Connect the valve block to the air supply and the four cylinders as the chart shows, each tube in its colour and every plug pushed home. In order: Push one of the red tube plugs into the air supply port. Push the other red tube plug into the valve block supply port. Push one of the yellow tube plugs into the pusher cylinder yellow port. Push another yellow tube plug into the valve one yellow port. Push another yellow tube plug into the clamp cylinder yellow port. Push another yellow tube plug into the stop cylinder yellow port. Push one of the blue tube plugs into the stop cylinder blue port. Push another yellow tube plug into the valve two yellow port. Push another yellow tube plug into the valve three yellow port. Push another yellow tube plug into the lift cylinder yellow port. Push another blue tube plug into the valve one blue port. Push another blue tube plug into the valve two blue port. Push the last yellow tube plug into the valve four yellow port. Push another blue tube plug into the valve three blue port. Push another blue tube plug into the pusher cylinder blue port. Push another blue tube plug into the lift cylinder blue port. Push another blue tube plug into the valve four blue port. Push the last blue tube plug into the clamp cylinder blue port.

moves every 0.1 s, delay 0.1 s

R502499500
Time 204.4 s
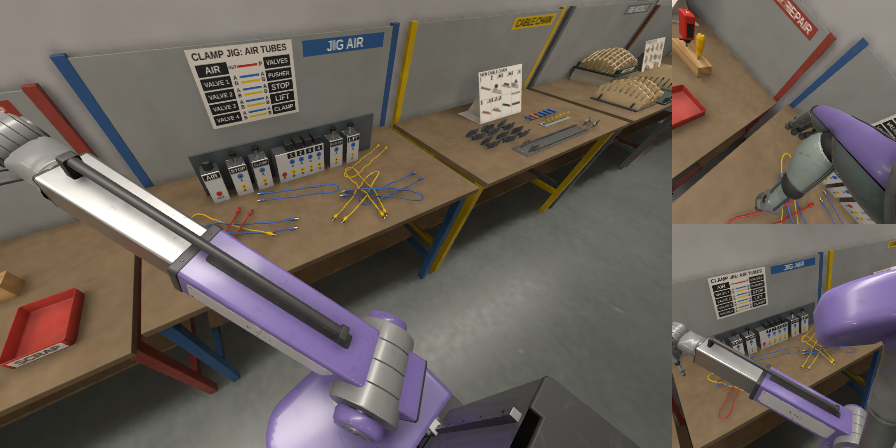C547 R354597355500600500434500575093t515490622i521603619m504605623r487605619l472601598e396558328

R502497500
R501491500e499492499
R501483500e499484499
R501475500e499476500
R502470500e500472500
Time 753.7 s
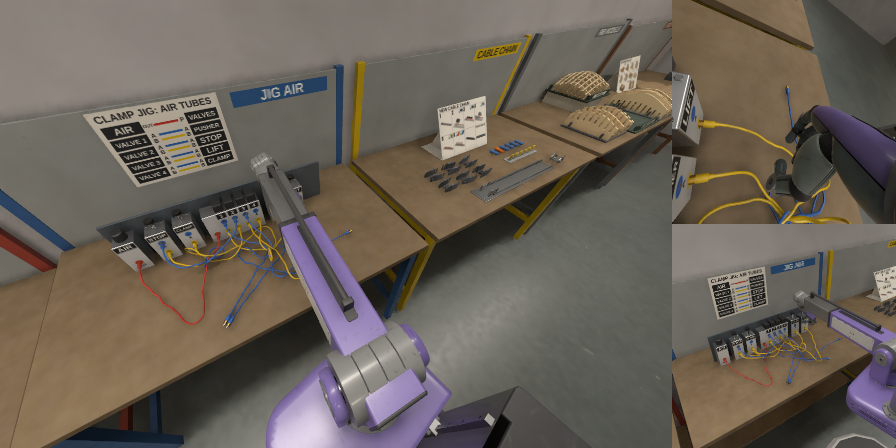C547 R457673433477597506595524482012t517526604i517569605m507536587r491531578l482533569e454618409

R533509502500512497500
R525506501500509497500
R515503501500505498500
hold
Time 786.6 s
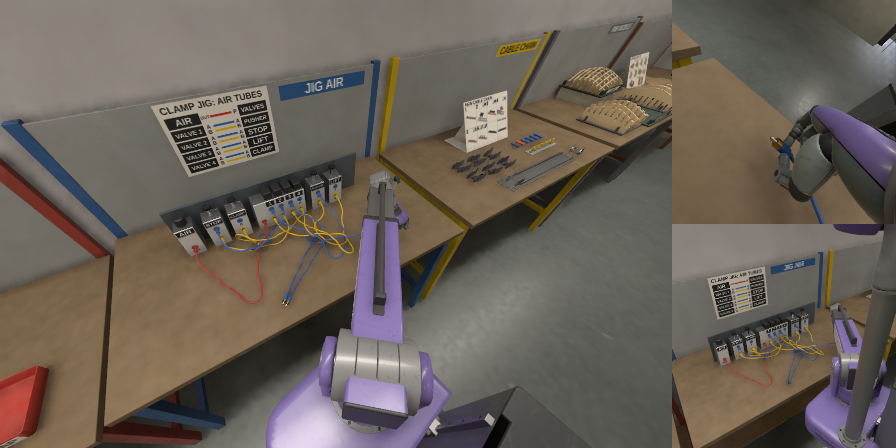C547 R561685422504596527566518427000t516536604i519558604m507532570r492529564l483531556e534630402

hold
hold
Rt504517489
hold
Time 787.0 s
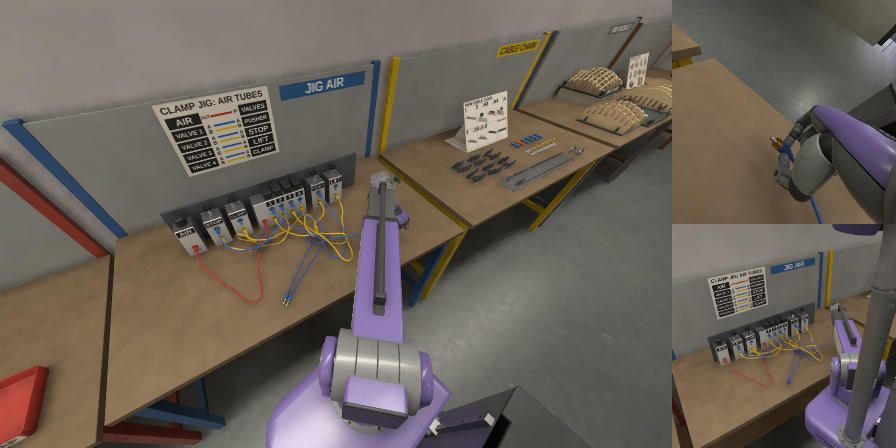C547 R569688423504596527566518427000t516536604i519558604m507532570r492529564l483531556e542633403

R496499502500497500500
R490499507500492500500
R481498513500486500500
R474496519501481501500
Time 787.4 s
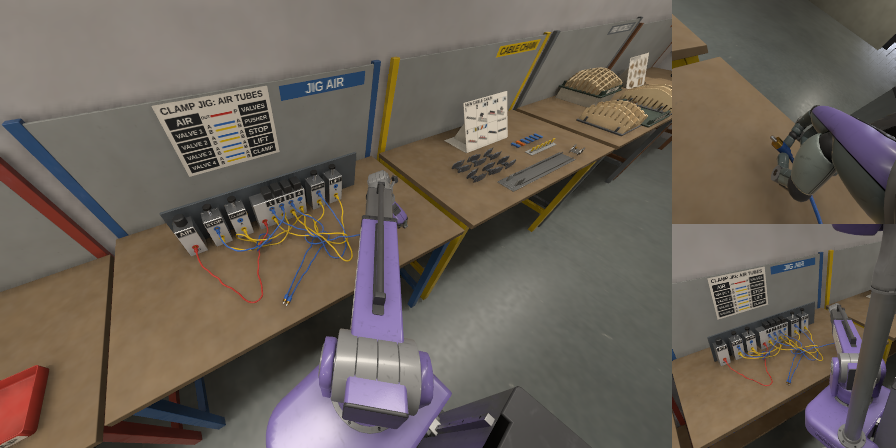C547 R565688426502596527572518433000t517536605i519558604m507532570r492529564l483531556e539633404

R468495522501476501500
R465495524501473501500
R464496525501472500500
R463496526501472501500
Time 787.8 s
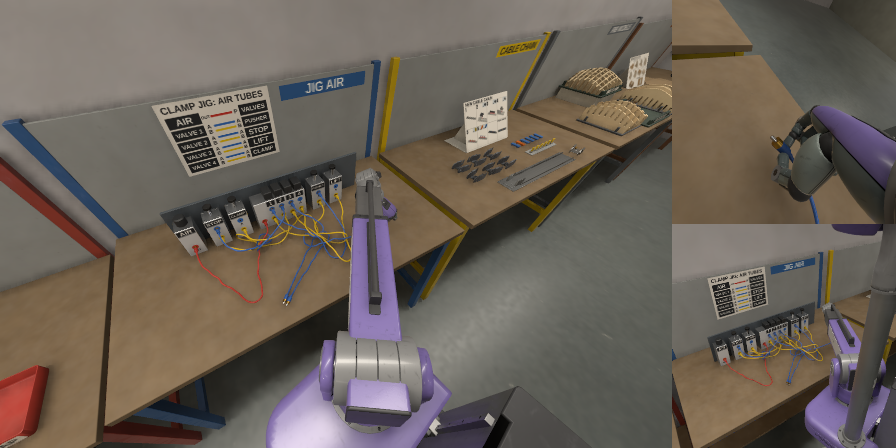C547 R553686435492596526590518459000t517536605i519558604m507532570r492529564l483531556e529632404

R463496526501472501500
R464497525500472501500
R465497525500472501500
R465497525501472501500
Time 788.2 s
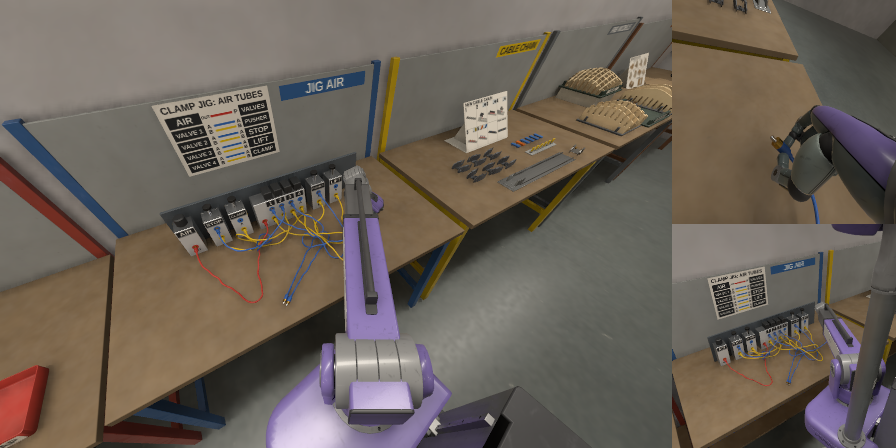C547 R539685444483596521598519494000t517536605i519558604m507532570r492529564l483531556e520631407

R465497526501472502500
R463498527501472502500
R463502532500473501500
R464507537500476501500
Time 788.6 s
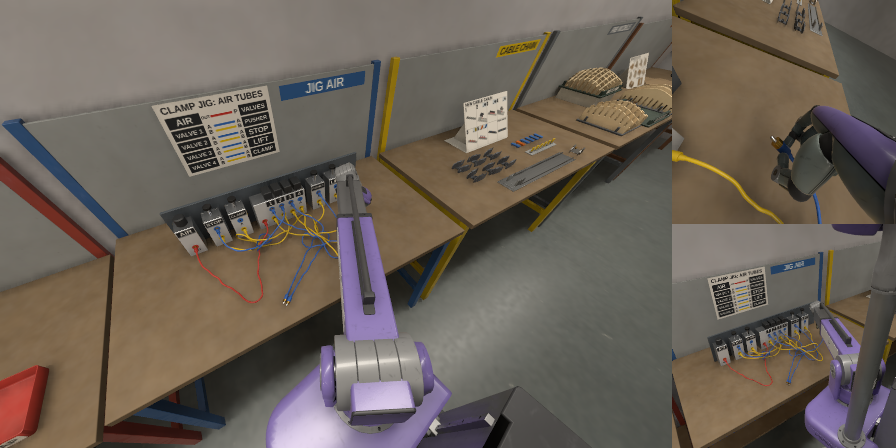C547 R525685454475596514594520528000t517536605i519558604m507532570r492529564l483531556e514630411

R469511538500481501500
R476511533501486501500
R483510526501491501500
R488507518501494501500
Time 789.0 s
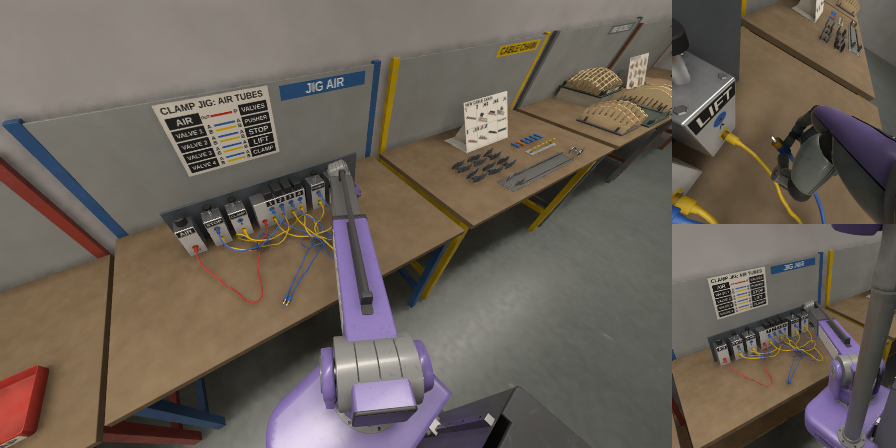C547 R515689467473596508586521547000t517536605i519558604m507532570r492529564l483531556e509634421

R493504511501496501500
hold
hold
R500499499
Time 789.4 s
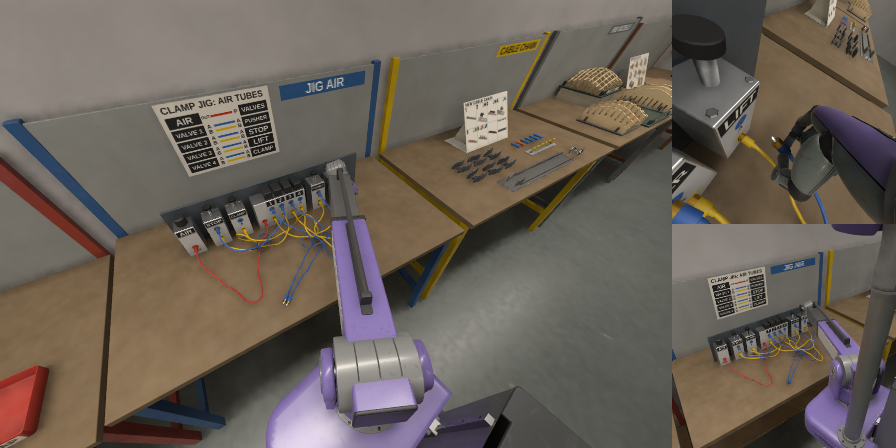C547 R513690470472596507584521550000t517536605i519558604m507532570r492529564l483531556e508635424

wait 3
R501499500
R502499500
hold
hold
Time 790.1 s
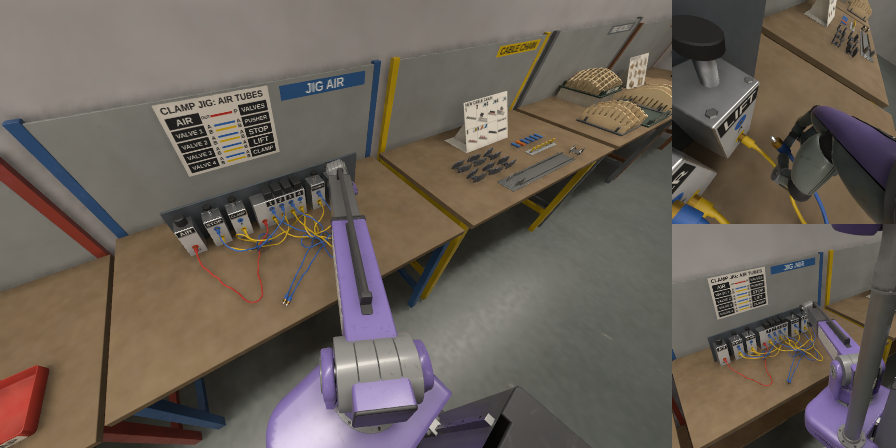C547 R513690470472596508584521550000t517536605i519558604m507532570r492529564l483531556e508635424

hold
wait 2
R498499502496499497500
R496498506491497495500
R494497510488496493500
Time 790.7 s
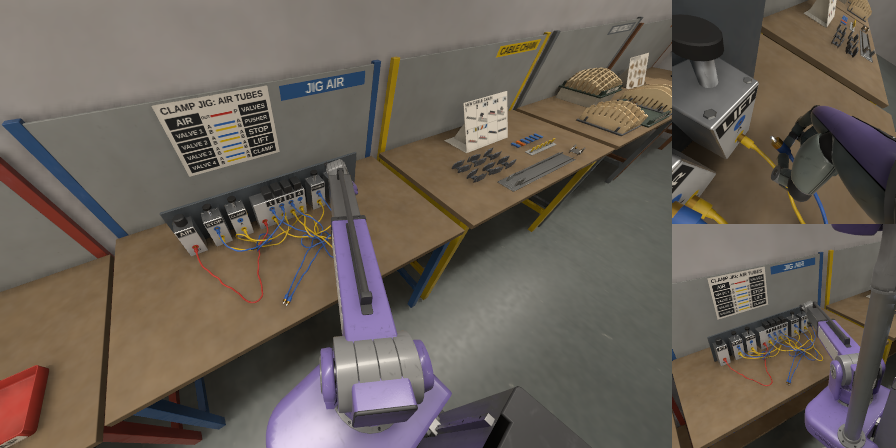C547 R513690470473596505584521550000t517536605i519558604m507532570r492529564l483531556e507634427

R494497512488496493500
R493497512488496493500
R493497512489496493500
R494498511491497495500
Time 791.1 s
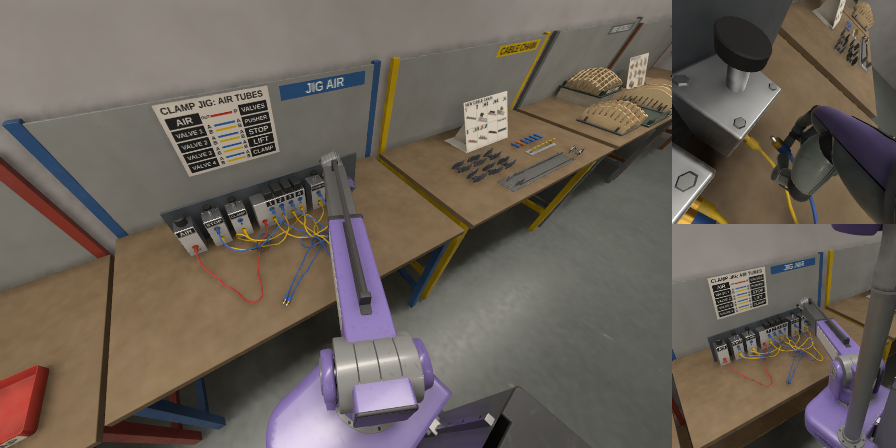C547 R511690474482598488583521551000t517536605i519558604m507532570r492529564l483531556e501633439

R495498509494498496500
R497498506
hold
R499499500
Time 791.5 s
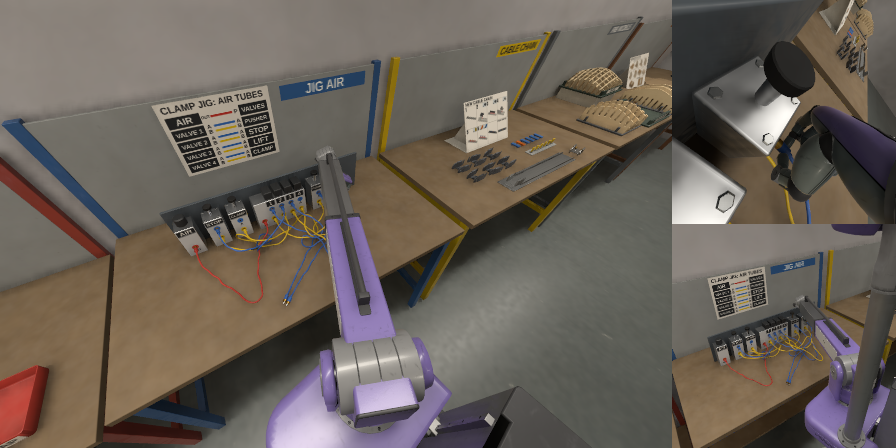C547 R509689477487597481583521551000t517536605i519558604m507532570r492529564l483531556e498632444

hold
hold
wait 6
R500499501
R499498502
